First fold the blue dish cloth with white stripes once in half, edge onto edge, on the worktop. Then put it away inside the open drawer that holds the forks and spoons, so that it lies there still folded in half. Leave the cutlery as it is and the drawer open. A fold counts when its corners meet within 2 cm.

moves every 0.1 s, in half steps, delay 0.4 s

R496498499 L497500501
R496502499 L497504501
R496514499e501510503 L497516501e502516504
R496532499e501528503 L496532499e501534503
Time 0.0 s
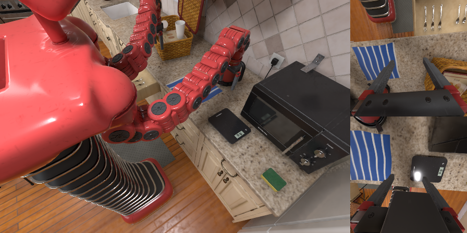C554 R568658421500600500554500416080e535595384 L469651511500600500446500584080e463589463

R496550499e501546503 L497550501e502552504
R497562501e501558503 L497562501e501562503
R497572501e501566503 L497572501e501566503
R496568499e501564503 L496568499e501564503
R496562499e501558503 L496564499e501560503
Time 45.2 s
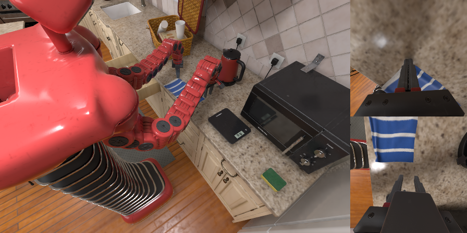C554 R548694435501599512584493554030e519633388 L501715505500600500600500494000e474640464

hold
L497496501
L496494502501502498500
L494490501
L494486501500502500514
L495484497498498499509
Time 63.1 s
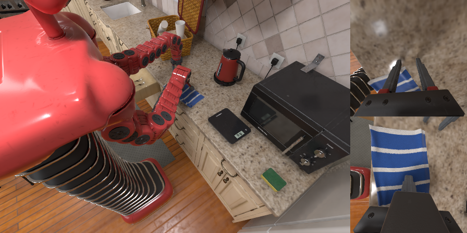C554 R509714471498592539582479554000e492647398 L498713513500600500592500539040e472628474

R497448498e504450501 L495446497e500452500
R498460499e509456501 L498460496e499460504
Re509468501 Le497472508
hold
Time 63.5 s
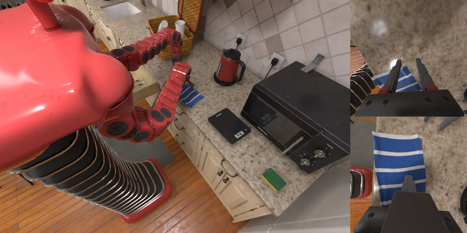C554 R509709472498592539582479554000e492641398 L499707513500600499592500539040e473622473

L494496498
L495496497
hold
hold
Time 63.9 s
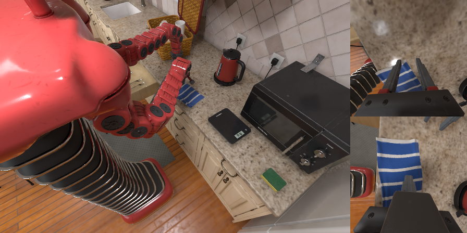C554 R509701472498592539582479554000e492634398 L499699513500600500592500539040e473615473

hold
R502496494500502500514 L494498494501492498500
R507496490500502500524 L495498490501486498500
R511496483 L493498486501478498500
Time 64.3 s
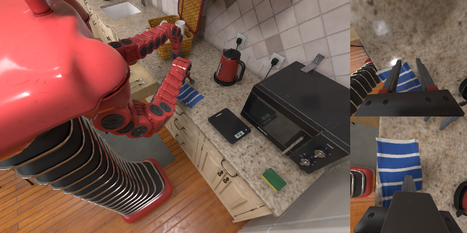C554 R509701472498592539582479554000e492633398 L499699513500600500592501539040e473614474

R513498480497500501527 L493498481500476500500
R515498477 L493498481500472500500
R516500475497500501512 L493498481500470500500
R517500473497502501500 L492498483502466501500
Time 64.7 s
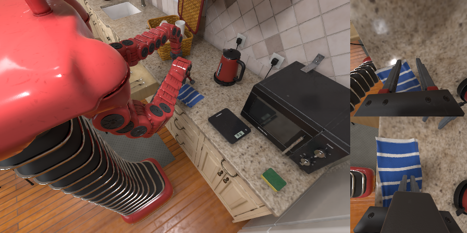C554 R510701471498592539582479553016e492634398 L498699512500600500590500543040e473614472

R520498473496502499512 L490496482502464501505
R522496474 L493494481500462500500
R522496474496500499512 L493498478500460500510
R523496472496500499500 L491498480499458502500
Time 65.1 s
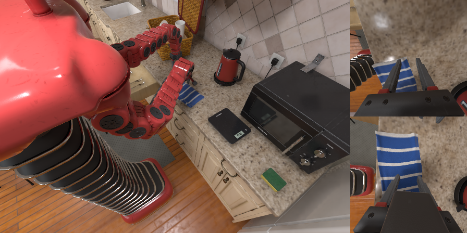C554 R512701468498592538582480553048e493634396 L498699510501600500583499556040e474612469

R525496473494500498500 L491498480500460500500
R518496480 L492496487500472500500e501514484
Le498532484
Le494546487
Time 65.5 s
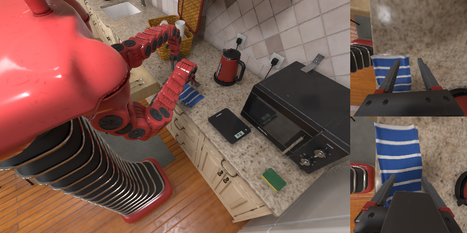C554 R516701463498593536583481553071e493635394 L497699507501600500569499573050e475609466

Le491548492
L499500502500500500500e488546497
Le483546501
Le481544504
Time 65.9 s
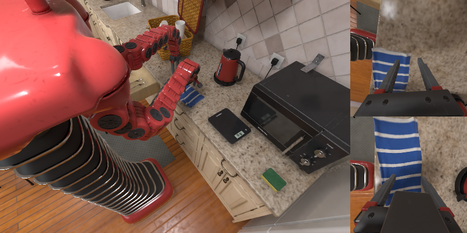C554 R520700459498594534583482553072e495634393 L496699504500600500554499584050e475609463

Le478542507
L497500498e479538510
Le481534511
R498498499500500500508 L497500498500498500500e481530511
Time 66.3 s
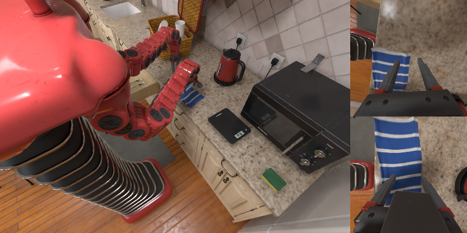C554 R520700459499594534583482553072e495635393 L496699505500600500554499584050e473617462

R505498492 L492502490498486499500e478530507
R515498481497500501500 L491500485498470499500e481522500
R523496472496500499500 L491502477498460499500
R525494469496502499500 L492500476500454500500
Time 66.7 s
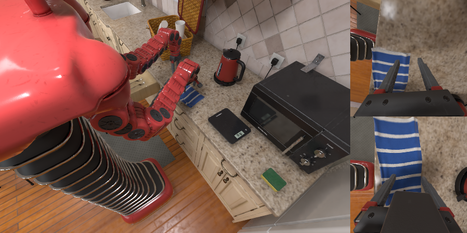C554 R520700459499594534583482553072e495635393 L496699505500600501554499584050e469624462

R526496467496502499500 L492500476500454500500
R524500468493500500500 L491498477500452500500
R522500467493500500500 L490500479500454500500
R522500467 L490498479500454500500
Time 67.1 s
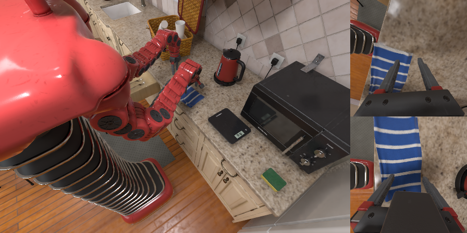C554 R523700456499595533583483553080e496635392 L495699502500600500540500592050e465629463

R525498466496500499500 L491498480500454500500
R526496467494500498500 L491498480498454499500
R526494467 L490500479498456499500
R525494466496502499500 L490500479500456500500
